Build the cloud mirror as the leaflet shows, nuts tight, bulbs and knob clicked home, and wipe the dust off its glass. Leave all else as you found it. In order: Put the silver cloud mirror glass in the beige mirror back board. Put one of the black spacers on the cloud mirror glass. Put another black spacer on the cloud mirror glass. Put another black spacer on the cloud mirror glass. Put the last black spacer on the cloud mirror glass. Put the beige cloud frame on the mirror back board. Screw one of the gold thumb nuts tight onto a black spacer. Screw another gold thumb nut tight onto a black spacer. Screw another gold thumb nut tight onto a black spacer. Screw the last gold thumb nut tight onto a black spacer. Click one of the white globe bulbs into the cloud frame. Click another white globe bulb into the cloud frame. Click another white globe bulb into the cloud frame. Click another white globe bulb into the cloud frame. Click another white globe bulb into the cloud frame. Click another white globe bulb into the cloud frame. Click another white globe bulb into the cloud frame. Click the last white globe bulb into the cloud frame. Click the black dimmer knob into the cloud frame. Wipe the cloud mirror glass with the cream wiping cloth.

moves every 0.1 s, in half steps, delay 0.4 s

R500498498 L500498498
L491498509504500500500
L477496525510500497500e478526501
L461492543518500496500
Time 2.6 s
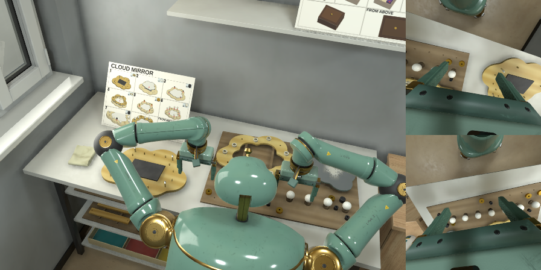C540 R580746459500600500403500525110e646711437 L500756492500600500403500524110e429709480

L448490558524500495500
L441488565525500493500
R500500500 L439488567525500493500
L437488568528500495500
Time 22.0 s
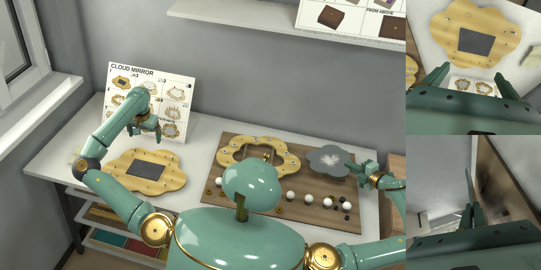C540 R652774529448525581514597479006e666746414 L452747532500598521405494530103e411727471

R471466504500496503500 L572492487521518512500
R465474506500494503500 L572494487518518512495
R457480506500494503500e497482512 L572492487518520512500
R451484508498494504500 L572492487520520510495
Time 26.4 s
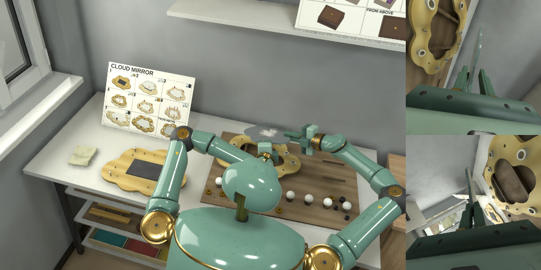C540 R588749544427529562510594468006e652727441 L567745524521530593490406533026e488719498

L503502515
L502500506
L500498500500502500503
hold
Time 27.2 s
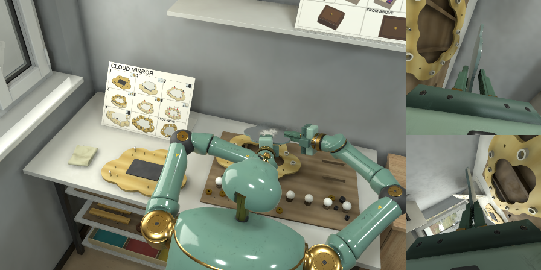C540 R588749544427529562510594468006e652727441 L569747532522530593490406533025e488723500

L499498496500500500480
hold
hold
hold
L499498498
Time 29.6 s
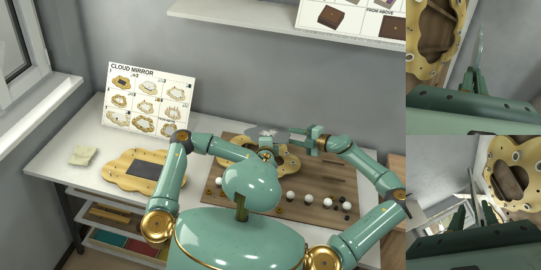C540 R593747539427529562510594467038e654726436 L569747532522531593490406534006e488723500

R505496494
R500498497500498500505
hold
R499498498500500500500
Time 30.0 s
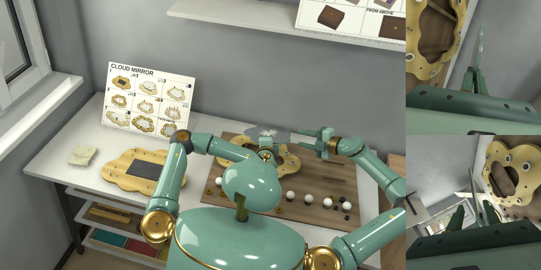C540 R600744533427529562510594467043e658726428 L569747532522531593490406534006e488723500

R499498498500500500497
hold
hold
hold
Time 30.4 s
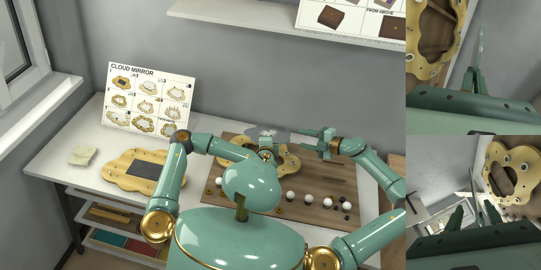C540 R601744533427529562510594467048e658726428 L569747532522531593490406534006e488723500

hold
R506496488494506499500
R516496478488512497505
R527494468481516494500
R533496464475520493500e501466457
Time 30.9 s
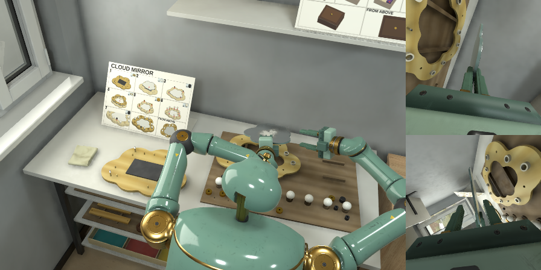C540 R601744533427529562510594467045e658726428 L569747532522531593490406534006e488723500

R536494461473520493500
R538494460473520493500e498470460
R535494460473522493500e497474462 L494494499503506500500
R532496459473522493500e498480467 L489496498504512502500
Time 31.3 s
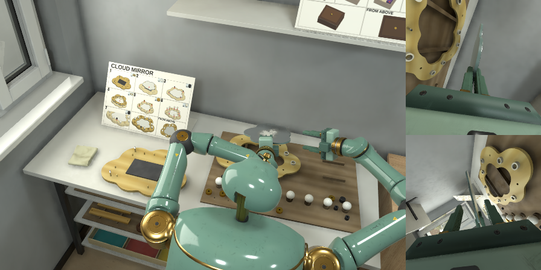C540 R604743529432536564509591458050e658721423 L569747532522531593490406534006e488723500

R527500458471522491505e504496475 L482496498506516501500
R520504456471522491504e509508481 L480494500506520501500
R514506455473522493500e508510487 L478494501507524503500
R510508456473522493500e503508490 L477494499507524503500e436518507
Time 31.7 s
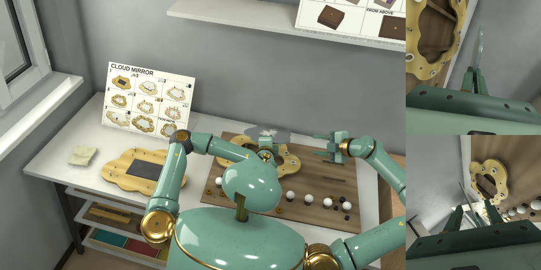C540 R612743520445552565504580440050e658715414 L569747532523531592491406534006e486724501

R507510455471520491500 L477496499504522502500
R509508454471520491504 L477496499504522502500
R506504451473522493500 L476492498507522503500
R506508451473522493500 L476494498507522503500
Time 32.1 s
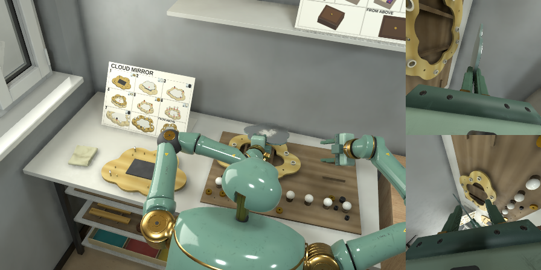C540 R618744510460569560496564423054e660716408 L564746532540528587499405531006e471727503

R508510453473522493503 L477496499506522501500
R508508453473522493505 L477496499506522501500
R505506449471522491500 L476494498506522501500
R505506449470520492500 L475494496506524501500
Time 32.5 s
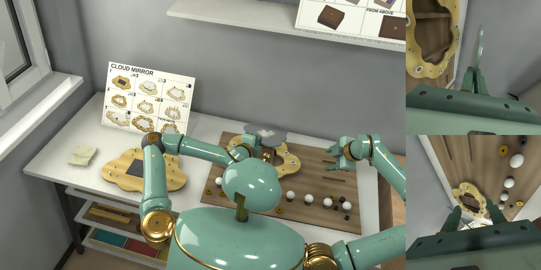C540 R619746500474582550485548413058e660716407 L560746532554527580506404528006e457730502

R505506449471520494500 L475496496506524501500
R505506449471522494504 L476496498506522501500
R505504449473522493500 L476496498506522501500
R504504450473520493500 L476494498507522503500
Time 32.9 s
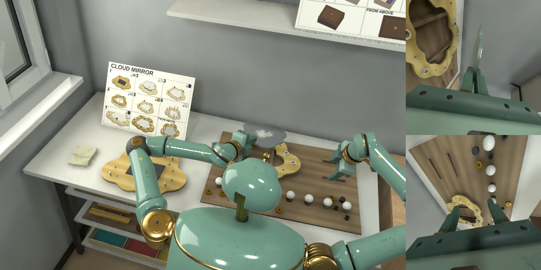C540 R621748491484591538474533409063e660715407 L555746532566526571512404524006e447732500

R503506453473520493500e498498514 L476494498504520502500
R504504458474518494503 L479494498504518502500
R503504466479514495500e498500511 L483492497504514499500
R501502474485510496500 L489494498504508499500
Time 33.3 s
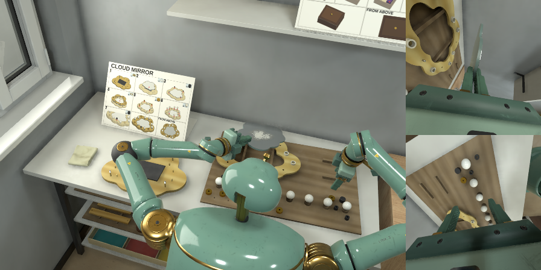C540 R623749481493598520460516410067e659714408 L550745532578525558518403518006e435734495

L494496499502504499500
hold
hold
L499496498503500498500
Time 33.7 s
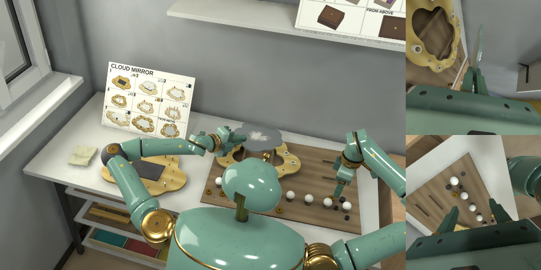C540 R624750471500600502447502415070e659714410 L546745531585525546522403513006e428732490

hold
hold
hold
L499496498500500497500
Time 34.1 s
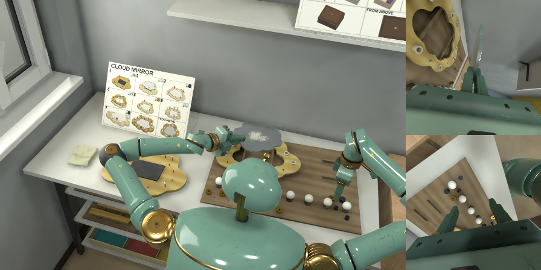C540 R624750470500600500447500416070e658714410 L545745531586525545522403512006e428732490

R500500497
hold
R500500497
hold
hold
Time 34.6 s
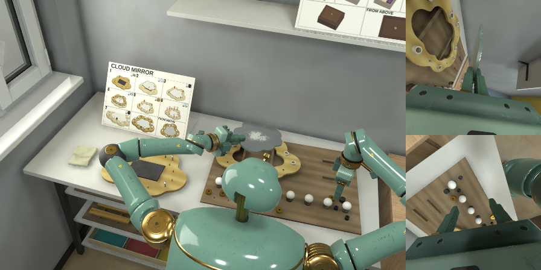C540 R624750470500600500447500415070e658713410 L545745531586524545521403512006e428732490

hold
L502496499
L503492500502502499500e504488499
L507488503502504499500
R499498498 L511482502502506499500
L514480502502506499500e513464498
L514478502502506499500
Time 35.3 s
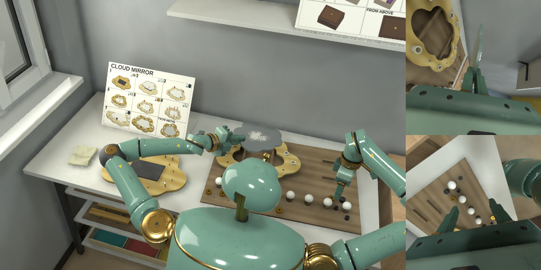C540 R624751470500600500447500415070e659714410 L546745531586524545521403512006e428732490

L514476502502508499500
L515478504500510497500e523442488
L515476504500510497500
L514472499500510500500
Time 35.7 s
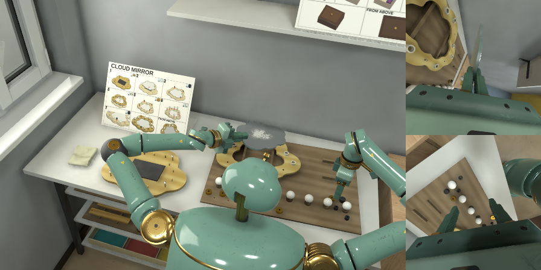C540 R624750470500600500447500415070e659714410 L548741532588524541522403510006e430726490

L520468500502514499500
L523464501502518499500e548440480
L524466495502520499500e537470493
L522470489502524499500e524500510
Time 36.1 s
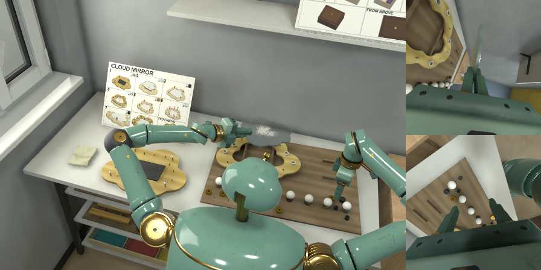C540 R624751470500600500447500415070e659713410 L552737533591524534523403509006e435713487

L522474486502528499500e515520524
L523478481502534499500e514538537
L520484473502542499500e517554547
L513500471502548499500e523564552
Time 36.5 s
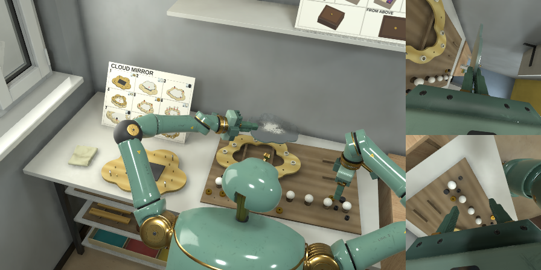C540 R624751470500600500447500415070e659714410 L558730532595525516525403504006e446700483

L505512469500550497500e530568552
L499524468500548497500e533566545
Re500502500 L493534473500544497500e535566539
L486538478500540497500e532562534
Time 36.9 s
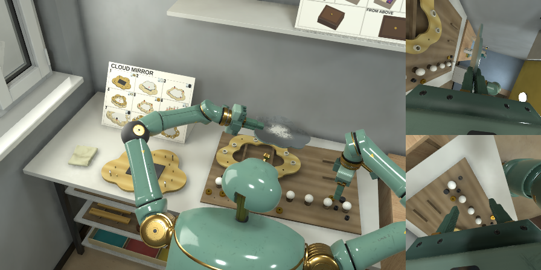C540 R624751470500600500447500415070e659714410 L562728527596527490526404497006e449706489

L479538481500536497500e530558528
L477540485500534497500
L473538487500530497500e527548517
L476536490500526497500
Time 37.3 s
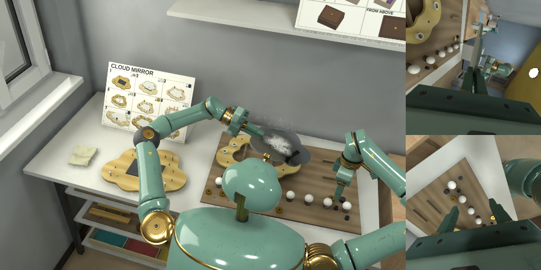C540 R624751470500600500447500415070e659714410 L561734521586527456525404488006e457720499

L476530495499522496500e518538512
L478522494499516496500
L480518497500512497500e510526507
L483510497500510497500
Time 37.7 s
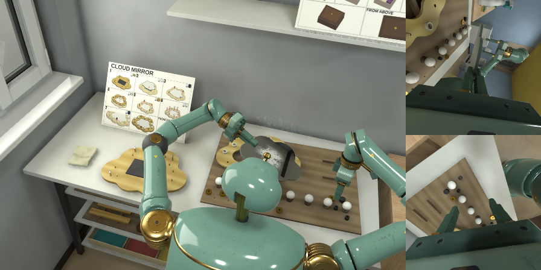C540 R624751470500600500447500415070e659713410 L555744519572529437522404482006e463731503

L490506497
L496502498499504498500
hold
hold
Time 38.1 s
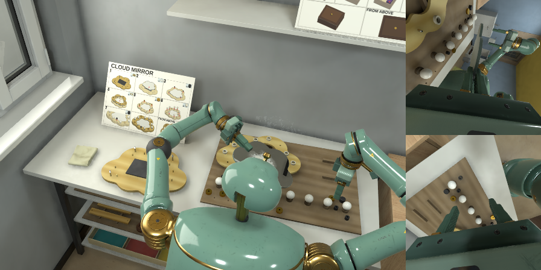C540 R624750470500600500447500415070e659713410 L551749519564528429519404479006e466737505

L499496498498500497500
L499496498
E507505
E526518
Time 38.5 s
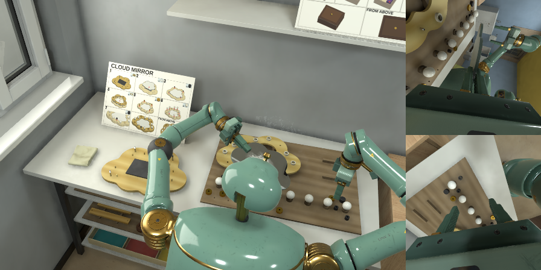C540 R624751470500600500447500415070e659713410 L550750518562528427518404478006e467738505

E547534
E557541
E545532
hold
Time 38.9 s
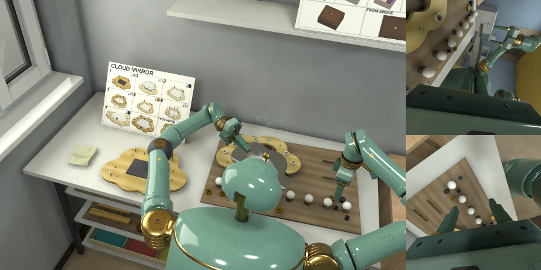C540 R624751470500600500447500415070e659713410 L550750518562527427518404479006e467738505

hold
hold
hold
hold
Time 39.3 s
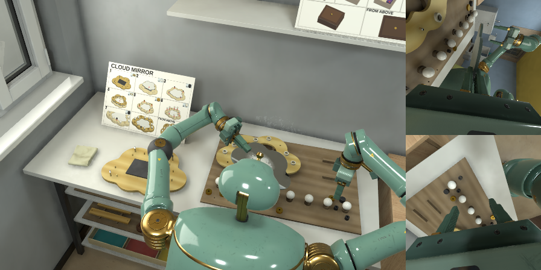C540 R624751470500600500447500415070e659713410 L550750518562527427518404479006e467738505

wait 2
B501505503
B502514509
B503525515
B505537522
B506546528
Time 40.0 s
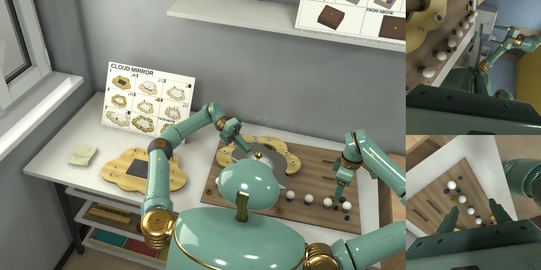C540 R624751470500600500447500415070e659713410 L550750518562527427518404479006e467738505

B507553533
B508559536
B508563538
B507565539
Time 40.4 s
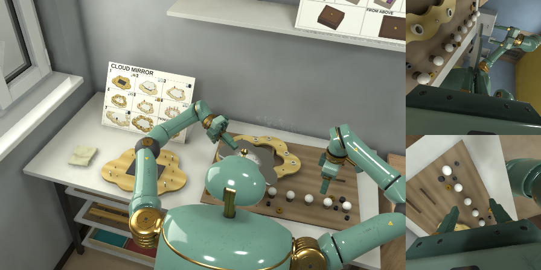C540 R610751478500600500450500413070e647713420 L534750523565528430519404480006e451738506

B507563538
B508559536
B507553533
B506546528
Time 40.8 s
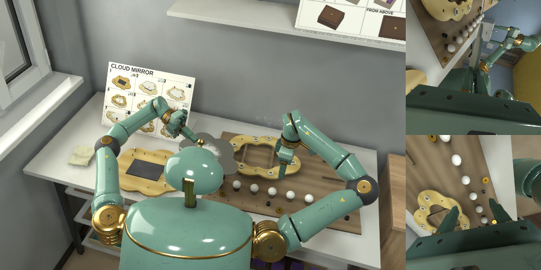C540 R574751497500600500460500408070e618713442 L494750533573527437521404482006e414738507

B505537522
B504526515
B502514508
hold
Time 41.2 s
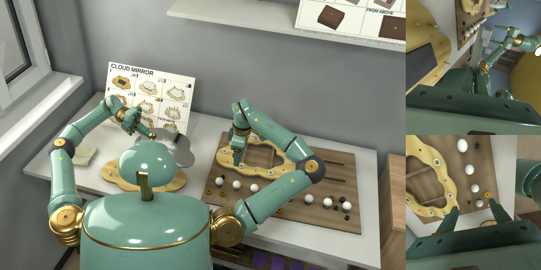C540 R535751510500600500470500404070e585713461 L452750538579527446522404484006e375738503

hold
hold
hold
R484500501500500502504 L500504498
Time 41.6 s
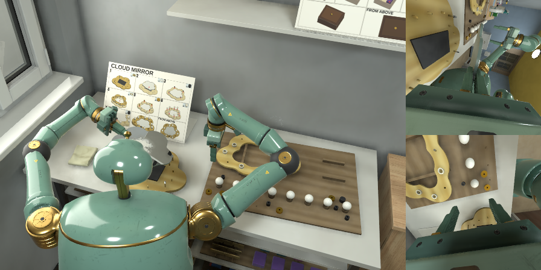C540 R517751515501600500475500403070e570713468 L432750538582527449523404485006e358738500

R470502504502500506512e494512524 L502510498
R457504509503500508500e490522537 L500518500
R447506510503500510507e485522543 L500522500
R439508512503500510500 L500524500498500496500
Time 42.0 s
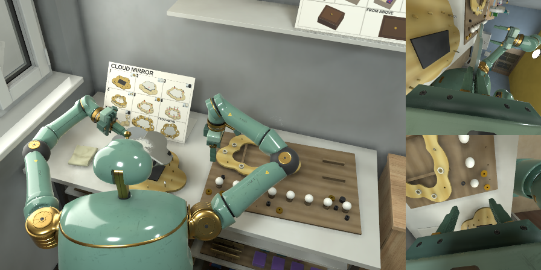C540 R517751515500600500475500403072e569713469 L433750538582527449523404485006e358738500

R439506510503500510508 L500522498
R439506510503500510500 L500524498
R439508512503500512507 L498524500
R439508510503500512500 L498522500
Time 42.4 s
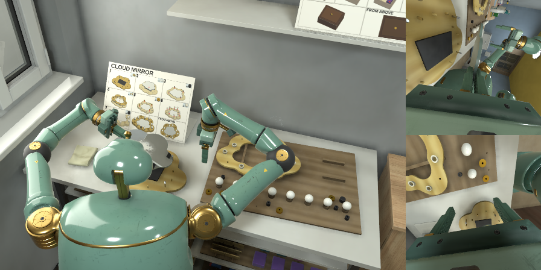C540 R509752517495600501475500403089e567717475 L433754538582527449523404485006e358740500

R441506510503500512506 L500522500
R441506510503500510500 L502524500
R443510512503500510500 L502524500498502496500
R443512512 L500522498
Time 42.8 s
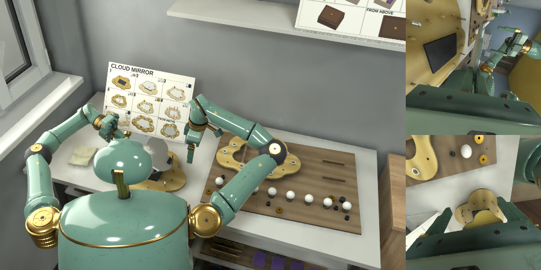C540 R495754520488599503475500403104e562717483 L433760539582526449522404486006e358743500

R445514512 L500522498
R447514512 L500520500
R453514511 L502518500
R464510508 L502514498498500498500
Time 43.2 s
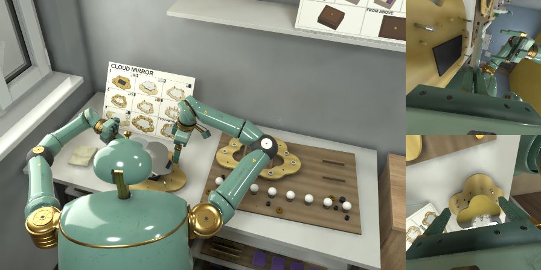C540 R481756523480598504475499403110e554719491 L433766539582525448521403486006e359748501

R476506506 L500510498
R488502501
R496500498
hold
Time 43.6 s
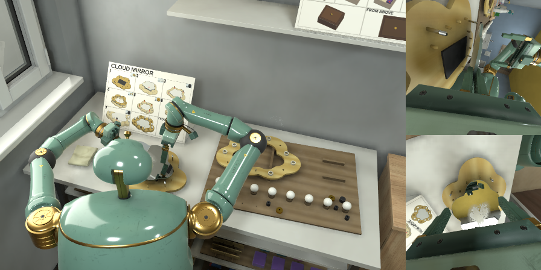C540 R470760526480598504475499403110e546719497 L433771539582525448521403486006e360750501

hold
hold
hold
hold
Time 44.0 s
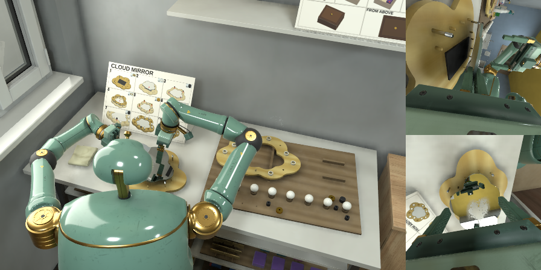C540 R467760527480598505475499403110e545719498 L433772539582525448521403487006e360750501

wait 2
L500498498
L500500498500502498500
L500504498
L500504498
L500506498
L500506498
L502506496
L500504498
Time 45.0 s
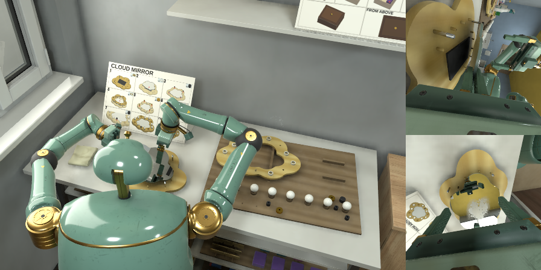C540 R467760527480598505475499403110e545719498 L433774539582525448521403486006e361751501

L500502498
hold
L500500498
hold
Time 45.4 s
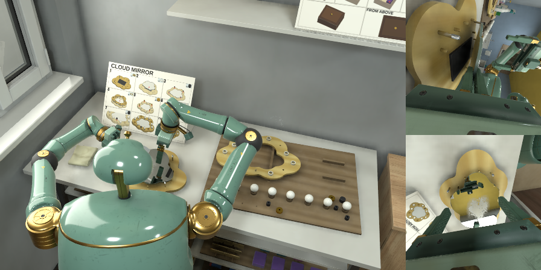C540 R467760527480598505475499403110e545719498 L433775539582525448521403486006e361752501

hold
hold
hold
hold
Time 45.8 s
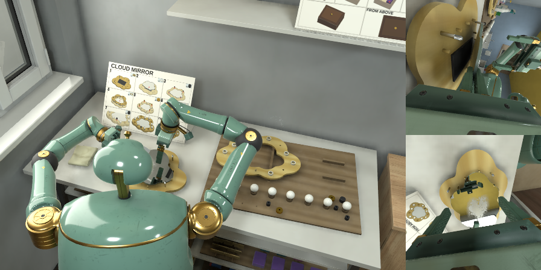C540 R467760527480598505475500403110e545719498 L433776539582525448520403486006e361752501

hold
L502494498500500500515
L502492498
L502492498502500500500
L502494498502500502507
L500498498502500504500
L500500498502500506504
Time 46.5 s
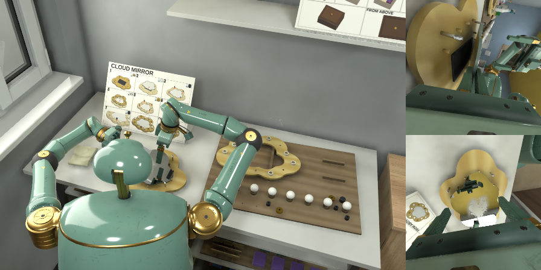C540 R467760527480598505475499403110e545719498 L433776539582525448521403486022e361752501

L500500498504500506500
L500502498505500508503
L500502498505500508500
L502502498507500508504
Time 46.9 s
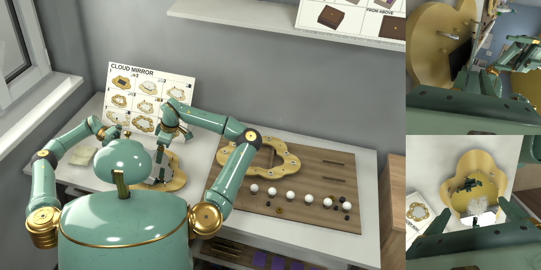C540 R467760527480598505475499403110e545719498 L433775539581527448523404485033e361751501

L502502498507500508500
L502502498505500508504
L502502498505500508500
L502502498505500508503
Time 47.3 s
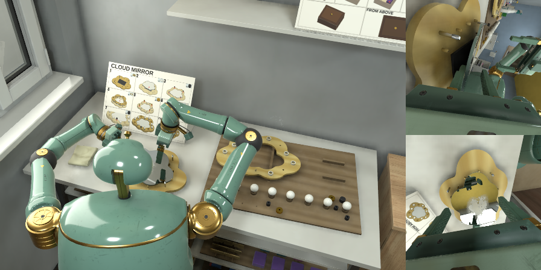C540 R467760527480598505475499403110e545719498 L433776539580532449527405482036e360750501

L502502498505500510500
L502504498507500510504
L502504496507500508500
L502502496505500508503
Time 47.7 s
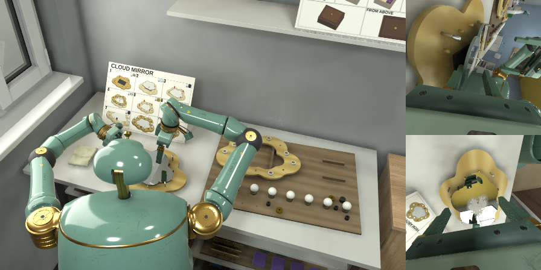C540 R467760527480598505475499403110e545719498 L434777539578539450532408478044e360748501

L502502498505500508500
L502502498505500508500
L502504498504500506500
L502504498502500504500
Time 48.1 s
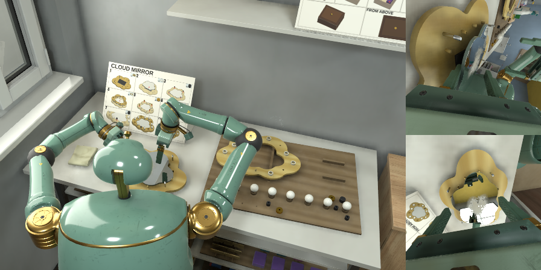C540 R467760527480598505475499403110e545719498 L434778539575546452538411474052e360746501

hold
hold
hold
hold
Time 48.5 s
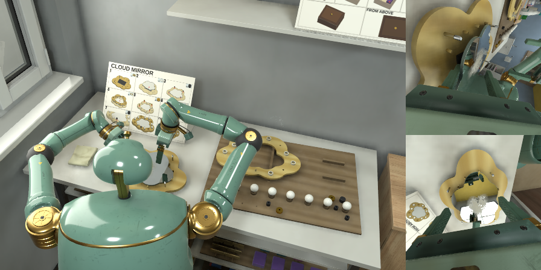C540 R467760527480598505475500403110e545719498 L434779539572552454543414471055e360744501

hold
L504498496505500508505
L504498496511500513500
L504500496513500517500
L502506496513500521500
L502508498516500523500e506462498
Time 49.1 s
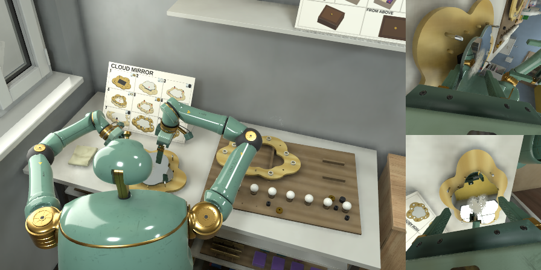C540 R467760527480598505475499403110e545719498 L434780539571553454544415471056e360744501

L502508498516500523500
L502504498513500521500
L502504498511500519500
L502504498509500515500
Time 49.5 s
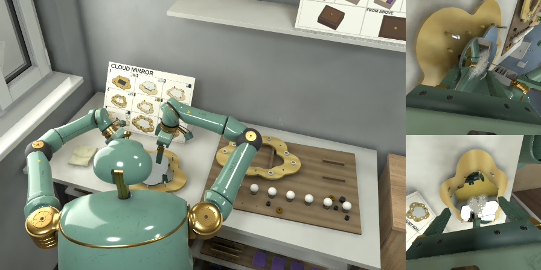C540 R467760527480598505475499403110e545719498 L435781538563567460556426463060e360739500

L500502498507500510500
hold
L500500498
L498500498
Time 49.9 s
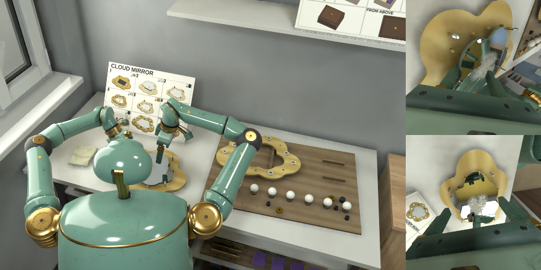C540 R467760527480598505475499403110e545719498 L435782538551580467567439457060e361732500

L496498500
L496498502
L496498502
hold
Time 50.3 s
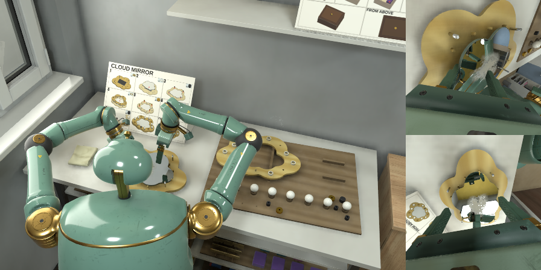C540 R467760527480598505475499403110e545719498 L435783538549582469569442456060e362730500

L498498500
L496498500
L496498502
L496498502
